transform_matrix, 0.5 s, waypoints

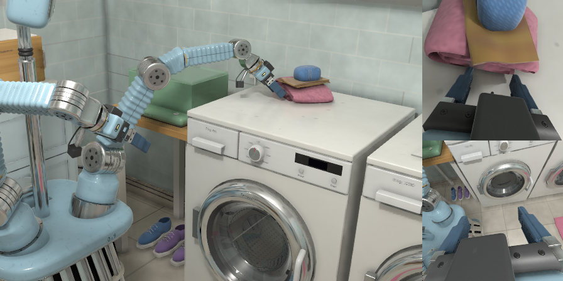R 470 -60 77, 0 77 -64, 100 0 0, 94. L 428 736 29, 44 55 -71, 78 -63 0, 72. Camera 1328 -876 545, -56 75 -37, 80 61 3
right matrix: -0.003 1.000 -0.001 0.470 0.640 0.002 0.768 -0.060 0.768 0.002 -0.640 0.077; gripper: 0.094
left matrix: 0.447 0.777 0.442 0.428 0.553 -0.629 0.547 0.736 0.703 0.000 -0.711 0.029; gripper: 0.072

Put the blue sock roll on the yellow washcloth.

right matrix: -0.004 1.000 0.000 0.470 0.639 0.003 0.769 -0.061 0.769 0.003 -0.639 0.077
left matrix: 0.446 0.778 0.444 0.431 0.551 -0.629 0.549 0.745 0.706 0.000 -0.708 0.029
